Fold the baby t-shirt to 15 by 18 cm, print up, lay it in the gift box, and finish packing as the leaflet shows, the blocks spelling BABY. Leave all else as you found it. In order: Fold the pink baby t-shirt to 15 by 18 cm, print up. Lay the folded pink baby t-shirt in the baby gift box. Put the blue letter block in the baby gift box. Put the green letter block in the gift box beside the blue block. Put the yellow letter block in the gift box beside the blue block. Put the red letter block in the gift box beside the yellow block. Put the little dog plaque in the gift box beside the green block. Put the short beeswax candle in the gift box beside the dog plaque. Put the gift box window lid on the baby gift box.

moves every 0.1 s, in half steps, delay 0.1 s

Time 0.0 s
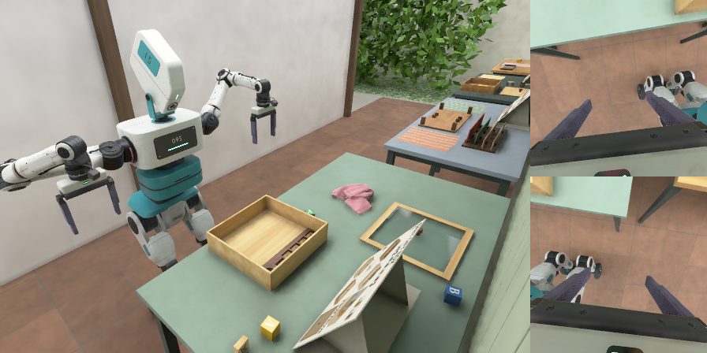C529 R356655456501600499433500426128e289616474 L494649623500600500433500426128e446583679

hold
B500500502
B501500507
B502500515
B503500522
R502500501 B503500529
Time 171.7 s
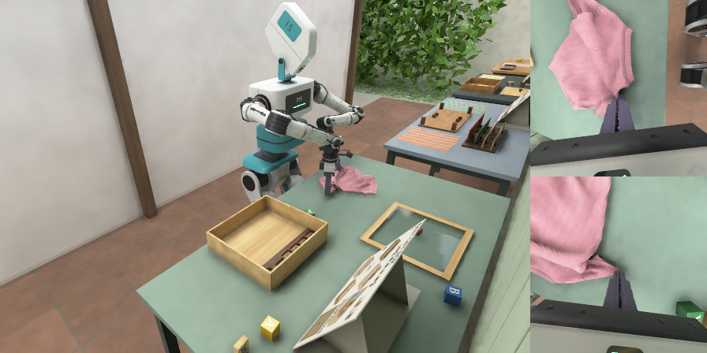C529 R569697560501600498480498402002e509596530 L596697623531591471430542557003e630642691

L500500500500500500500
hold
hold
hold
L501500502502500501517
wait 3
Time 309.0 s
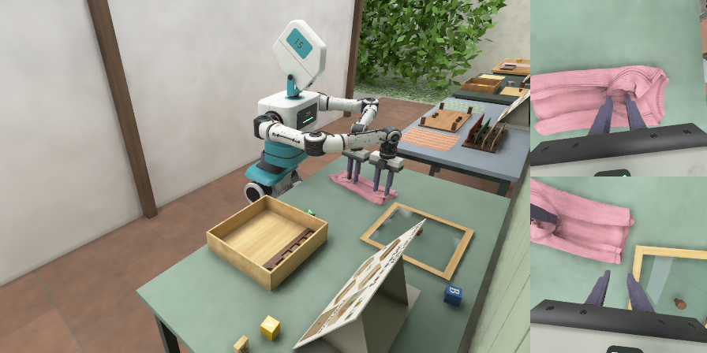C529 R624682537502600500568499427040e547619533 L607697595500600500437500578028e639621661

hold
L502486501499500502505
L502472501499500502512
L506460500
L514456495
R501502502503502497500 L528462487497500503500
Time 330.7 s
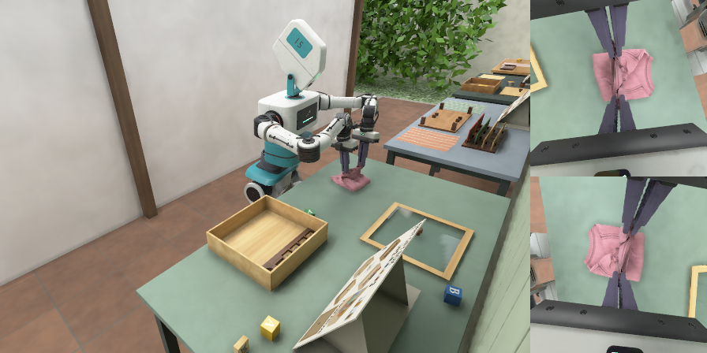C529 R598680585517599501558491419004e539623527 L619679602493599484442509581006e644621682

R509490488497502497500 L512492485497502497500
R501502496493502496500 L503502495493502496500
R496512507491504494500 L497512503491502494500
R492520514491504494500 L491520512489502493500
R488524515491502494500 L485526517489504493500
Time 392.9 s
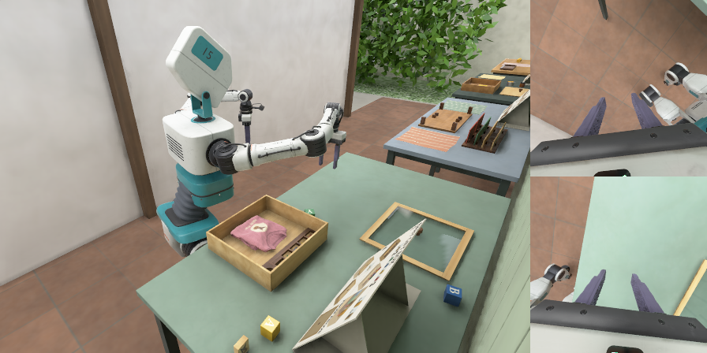C529 R571667579500600500584500446060e542607512 L467669658500600499505499400060e395609681

L502500501 B500500528
B500500521
R501500498 B500500514
L502500499 B500500507
R501500498 B503500502
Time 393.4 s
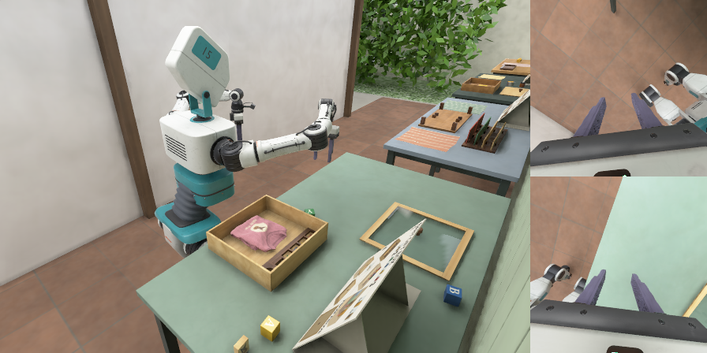C529 R567667592501600500588500453060e544607520 L458669661500600499514499401060e386609679

B511500499
B522500499
B533500500
B542500501
B550500500
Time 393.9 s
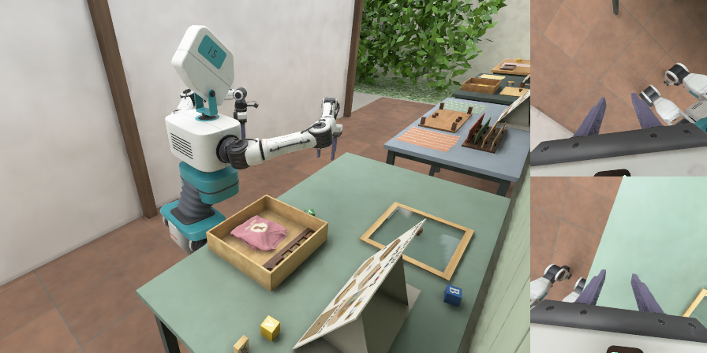C529 R576667599501600501588500453060e555607529 L467669669500600499514499401060e397609688

B556500500
B561500500
B564500500
B565500500
B564500500
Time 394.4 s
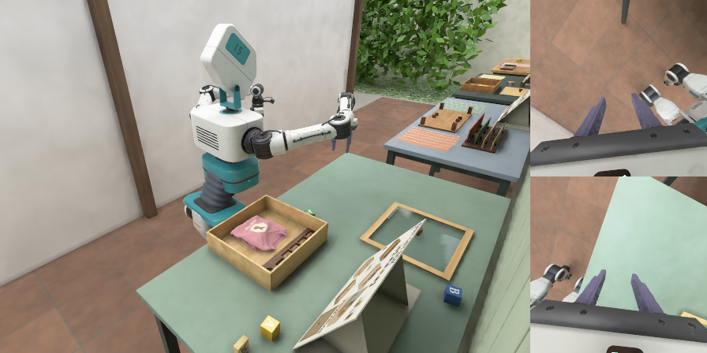C529 R601667621501600500588500453060e580607552 L492669691500600499514499401060e422609711

B561500500
L498500499 B556500500
B550500499
B542500499
B533500500
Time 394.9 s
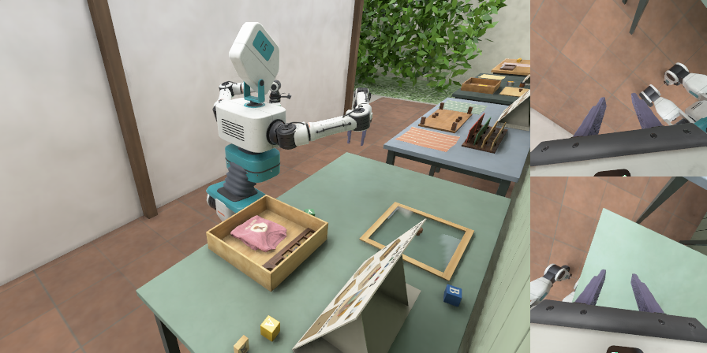C529 R624667642500600500588500453060e603607572 L515669712500600499514499401060e445609731

B523500500
B513500500
hold
hold
hold
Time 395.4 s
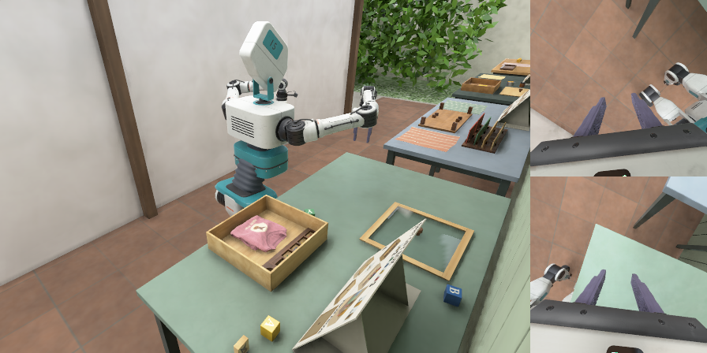C529 R631667648500600500588500453060e608607577 L522669718500600499514499401060e450609736

hold
hold
R506500479498496499540
R512498456497492497500
R523496432495490495500
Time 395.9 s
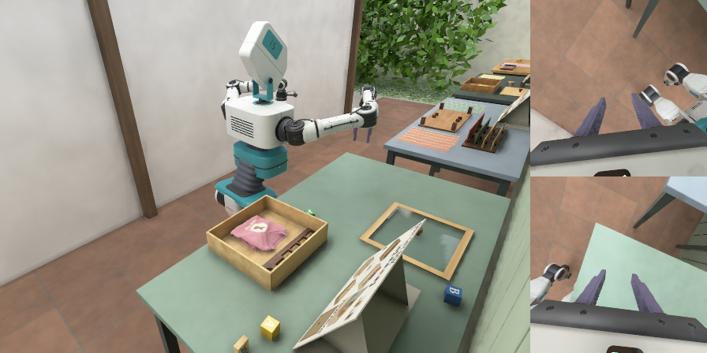C529 R632667643502600499590498456060e608607573 L522669718500600499514499401060e450609736

R532494413493486494500
R533494407491484494500
R531492409491484494500e493498434
R529494406491486494500e490498435
R530494404491486494500e487504432
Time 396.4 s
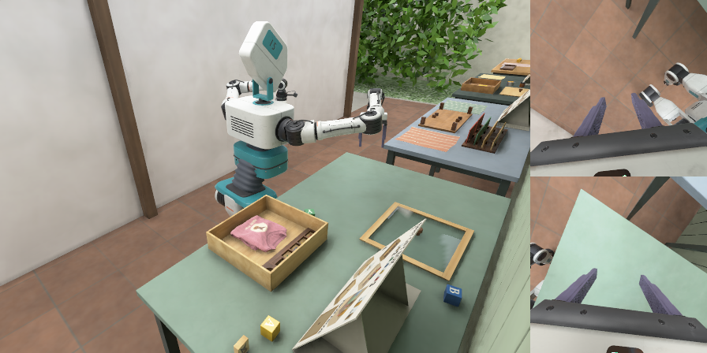C529 R640665621508599494594491468100e607608554 L522669718500600499514499401060e450609736

R530496404491484494500e485510434
R531496407491484494500e482510437
R533498407491486494500e480508443
R533498407491486494500
R531496407491484494500
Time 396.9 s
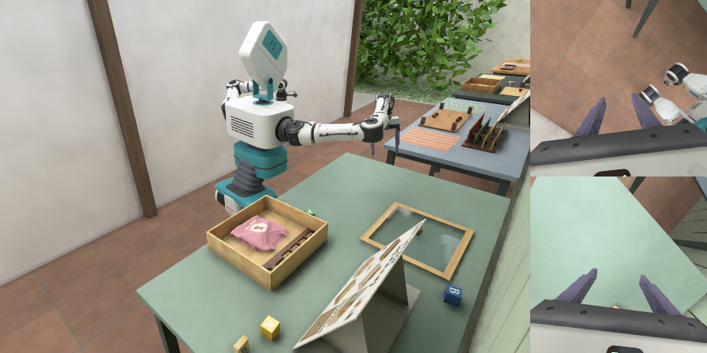C529 R649664595516598488597483483100e601611536 L522669718500600499514499401060e450610736

R529496406491484494500
R529496406491486494500
R531496407491486494500
R531496407491484494500
R527498406489484493500
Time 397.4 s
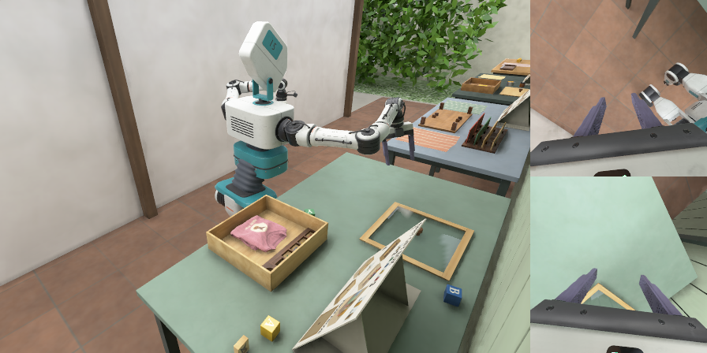C529 R658663566524596484597476502100e593616521 L522669718500600499514499401060e450610736

R521498406489486493500
R517498407491486494520
R511502406489486495500
R507506405486488496500
R501508405485490500500
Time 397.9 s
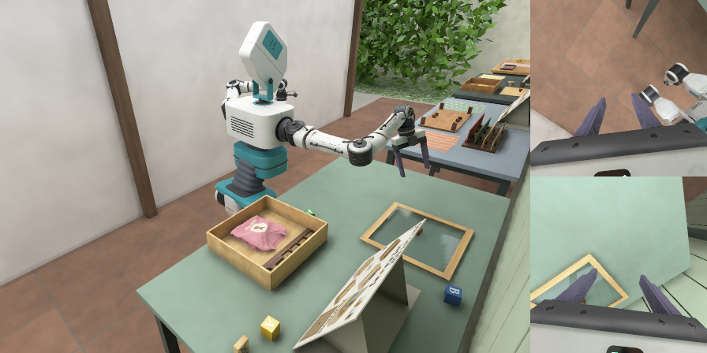C529 R662663542531593479595472516105e582622510 L522669718500600499514499401060e450610736

R494510405483492502500
R490512406483492502500e463526476
R484512405483492502500e461528475
R480514406483492502500
R475516406481492501500
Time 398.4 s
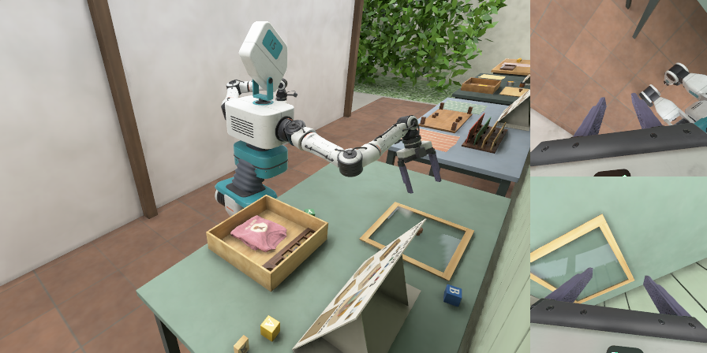C529 R659666515532589468593477528120e571629503 L522669718500600499514499401060e450609736

R477516407481492501500
R480516406483492502500
R478514405483492502500
R474514404483492502500e451514483
R476514404483492502500e452514485
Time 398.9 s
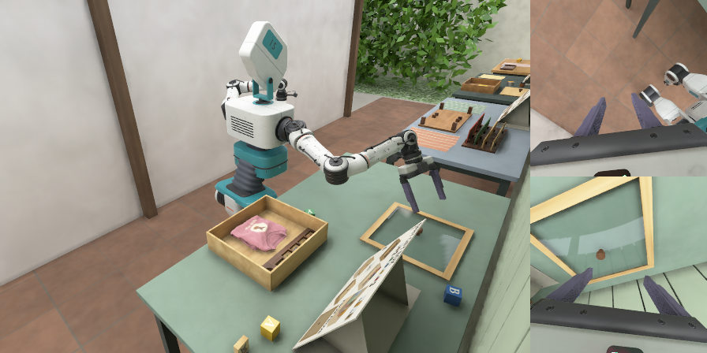C529 R652671489533583456590484540120e557632496 L522669718500600499514499401060e450609736

R478516405483492502500e452510487
R478516405483492502500e455508490
R476516404483492502500
R476516403483492502500
R480514406483492502500
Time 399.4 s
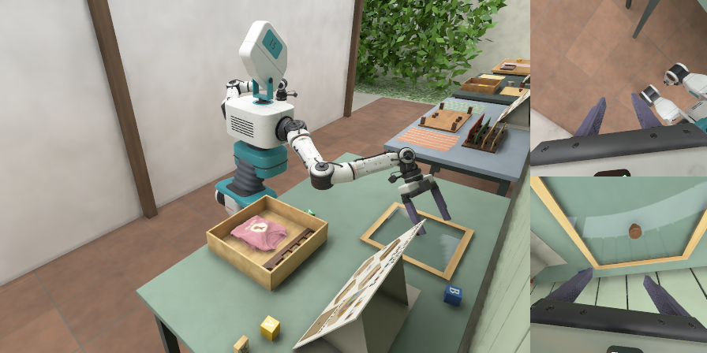C529 R645676459536576445587494549120e544633494 L522669718500600499514499401060e450609736

R485510426485494502500e478502496
R489506449489496501500e486506498
R492502475
R498500493
hold
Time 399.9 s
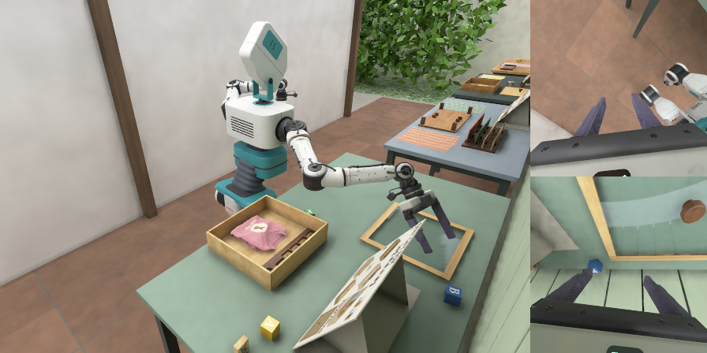C529 R642677446537572441585500553120e541634493 L522669718500600499514499401060e450610736

hold
R502502494
R502504486
R504506476500502500500
R506508469502504501500
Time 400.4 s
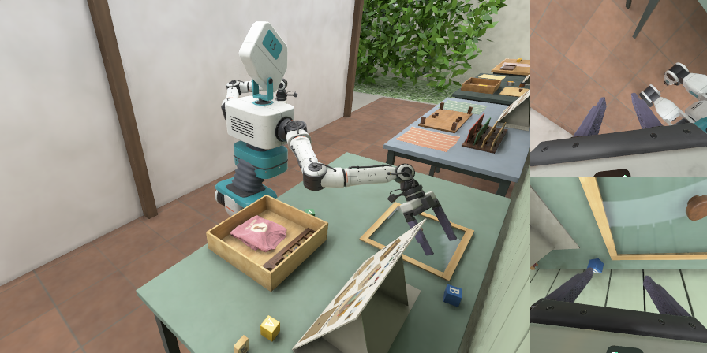C529 R643679442536572441586500552120e542633493 L522669718500600499514499401060e450610736

R505508466502504501500
R505508466500504500500
R505510466500504500500
R507512465502504501500
R505510464502504501500e523506506
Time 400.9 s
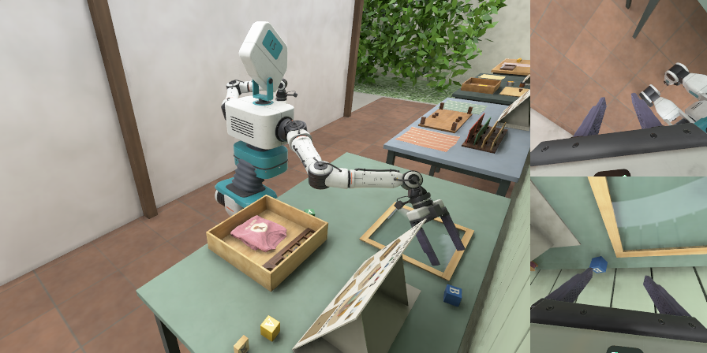C529 R644681434534573440587499549120e547632494 L522669718500600499514499401060e450610736

R503508466
R503510468500504500500
R503510468500504500500
R503510468500504500500
R501510467
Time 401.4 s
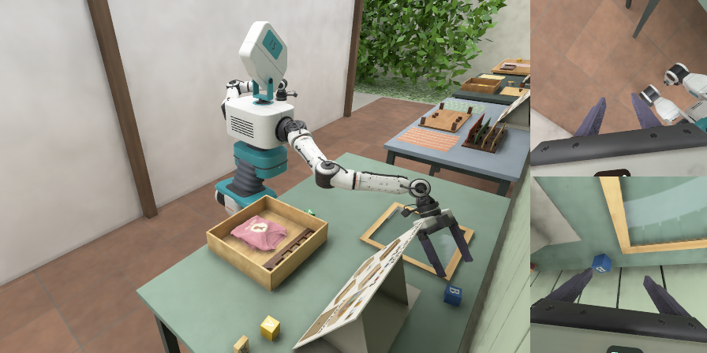C529 R645684424531574440589499545120e554633496 L522669718500600499514499401060e450609736

R498510468500502500500
R492512469
R493510473500502500500
R494506482
R498502491
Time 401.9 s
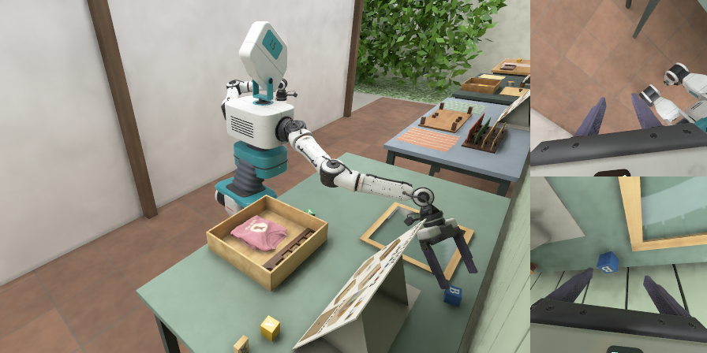C529 R644687417530574440590499544120e558633497 L522669718500600499514499401060e450609736

hold
hold
hold
R500506500
R500514500
R502524501500498500500
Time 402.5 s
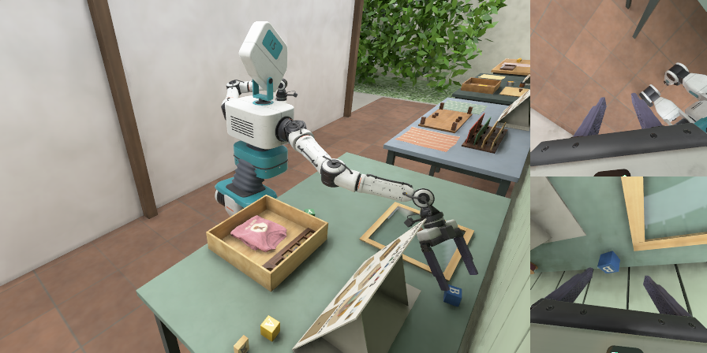C529 R643688416530574440590499544120e558633497 L522669718500600499514499401060e450609736

R502528499500496500500
R501524498500494500500
R500516500500490500500
R501512498500488500500
R501508496500488500500
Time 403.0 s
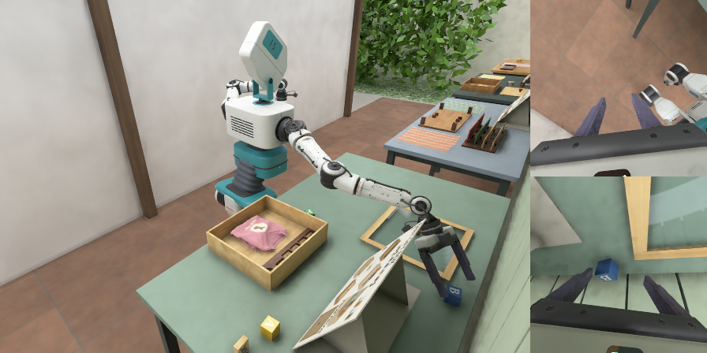C529 R644694416534574441587500550120e557636497 L522669718500600499514499401060e450609736

R503506497500488500500
R504504499500488500500
R504502499500490500500
R502502499500492500500
R500502500
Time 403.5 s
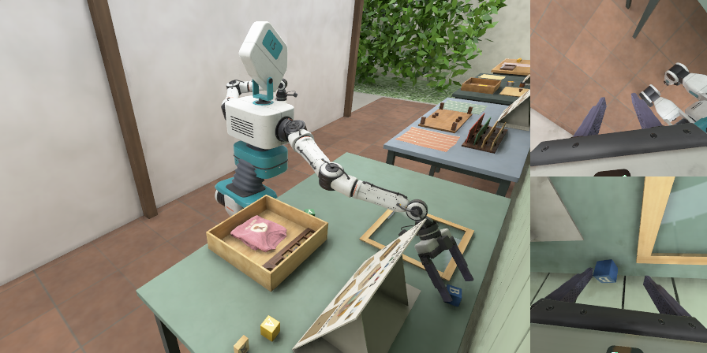C529 R645695415540574445581500558120e556637497 L522669718500600499514499401060e450609736

hold
hold
hold
R500500500500500500492
hold
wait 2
